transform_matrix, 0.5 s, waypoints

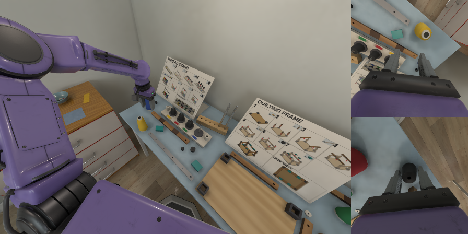R 170 -806 827, 0 0 -100, -82 -57 0, 44. L 520 320 982, 0 0 -100, 9 100 0, 50. Base. Camera 123 24 1444, 61 21 -76, 32 -95 0
right matrix: 0.569 -0.822 -0.001 0.170 -0.822 -0.569 -0.002 -0.806 0.001 0.002 -1.000 0.827; gripper: 0.044
left matrix: -0.996 0.093 0.001 0.520 0.093 0.996 0.000 0.320 -0.001 0.000 -1.000 0.982; gripper: 0.050
base: 0.000 0.000 0.000

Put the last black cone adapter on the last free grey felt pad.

right matrix: 0.569 -0.822 -0.001 0.172 -0.822 -0.569 -0.002 -0.806 0.002 0.002 -1.000 0.840; gripper: 0.027
